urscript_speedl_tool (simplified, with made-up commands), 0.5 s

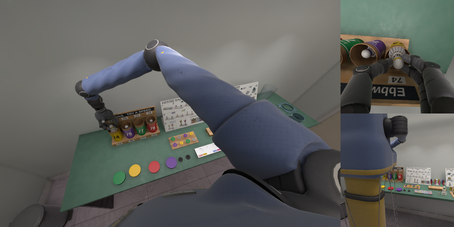R -452 720 508, -1 100 0, -95 -1 -31, 19, tips 0 -21 177, 15 20 179, -15 20 179. Base. Camera 934, 0 75 66, 100 0 0

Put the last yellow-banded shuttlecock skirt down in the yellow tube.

speedl(in_tool([0.000, 0.000, 0.021, 0.00, 0.00, 0.00]), a=5)
rq_move(249)
set_thumb([0.000, 0.000, 0.000])
set_index([0.000, 0.000, 0.000])
set_middle([0.000, 0.000, 0.000])
set_base([0.000, 0.000, 0.000])
